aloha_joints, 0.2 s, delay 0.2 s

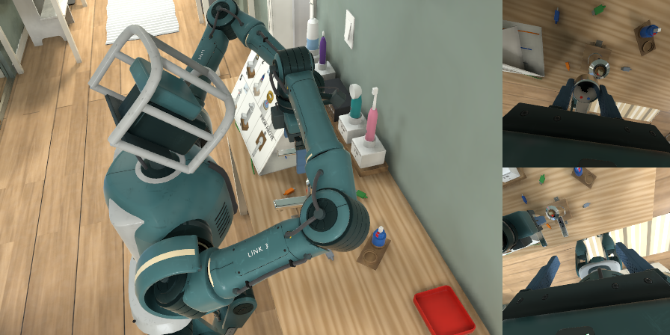R joints 123 10 -76 94 -55 106 -88, 310 20 402, 0 0 -100, 1 -100 0, 105. L joints -44 138 55 119 119 -75 65, 379 176 236, 0 0 -100, 6 -100 0, 44. Torso joints 433. Base. Camera 163 -657 1062, 5 70 -71, 98 -16 -9
[-0.765, 2.403, 0.952, 2.069, 2.072, -1.303, 1.136, 0.40, 2.146, 0.183, -1.322, 1.636, -0.956, 1.843, -1.536, 0.95, 0.433, 0.000, 0.000, 0.000]

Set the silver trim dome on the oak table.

[-0.686, 2.263, 0.922, 2.128, 2.065, -1.385, 1.081, 0.31, 2.126, 0.143, -1.436, 1.623, -1.008, 1.734, -1.594, 0.91, 0.433, 0.000, 0.000, 0.000]
